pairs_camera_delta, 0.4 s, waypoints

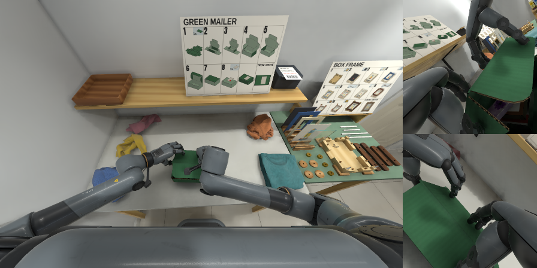R 8 137 608, 3 68 73, -22 -71 67, 81, tips 16 0 125, 28 97 125, 6 97 125, -17 98 121. L -118 114 659, 37 30 88, -69 72 5, 50, tips 17 -12 124, 26 -78 124, 6 -80 125, -16 -80 121. Base. Head 0 53. Camera 714, 0 -60 -80

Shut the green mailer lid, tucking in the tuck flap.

R: position x=-1 y=+3 z=+2 rotation rx=+1.2 ry=-0.6 rz=+0.1 grip=-7 thumb thumb_x=+0 thumb_y=+3 thumb_z=+0 index index_x=+0 index_y=-4 index_z=+0 middle middle_x=+0 middle_y=-3 middle_z=+0 ring ring_x=+0 ring_y=-7 ring_z=+0 | L: position x=+1 y=-1 z=-1 rotation rx=+0.1 ry=-0.2 rz=+0.2 grip=-1 thumb thumb_x=+1 thumb_y=-2 thumb_z=-1 index index_x=+0 index_y=-3 index_z=+0 middle middle_x=+0 middle_y=-2 middle_z=+0 ring ring_x=+0 ring_y=-2 ring_z=+0 | base forward=+0 left=+0 turn_left=+0.0
